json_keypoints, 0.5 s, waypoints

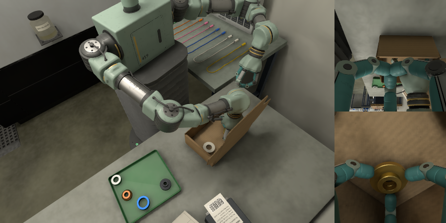R 505 70 12, 0 -1 -100, -26 97 0, 45, tips 0 -32 135, 25 16 133, -25 15 132. L 430 221 149, 0 -47 -88, 87 44 -23, 0, tips 0 7 132, 6 -3 133, -5 -3 133. Base. Camera 719 -405 869, -49 34 -80, 68 72 -12
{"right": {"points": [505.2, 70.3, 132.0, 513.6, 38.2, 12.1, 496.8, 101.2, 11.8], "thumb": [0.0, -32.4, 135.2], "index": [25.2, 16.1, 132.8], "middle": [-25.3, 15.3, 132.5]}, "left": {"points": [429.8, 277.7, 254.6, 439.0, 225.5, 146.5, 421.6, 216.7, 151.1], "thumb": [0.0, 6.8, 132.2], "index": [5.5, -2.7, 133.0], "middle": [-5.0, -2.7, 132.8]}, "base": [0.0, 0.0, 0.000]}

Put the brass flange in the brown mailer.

{"right": {"points": [505.2, 70.2, 127.1, 511.8, 45.2, 7.2, 498.9, 93.9, 7.0], "thumb": [0.0, -15.9, 128.6], "index": [2.5, 1.6, 116.5], "middle": [-0.2, 3.1, 115.0]}, "left": {"points": [429.5, 277.6, 254.8, 438.7, 225.4, 146.7, 421.3, 216.6, 151.3], "thumb": [0.0, -2.3, 125.2], "index": [-7.6, 4.3, 122.0], "middle": [9.0, 5.3, 121.7]}}
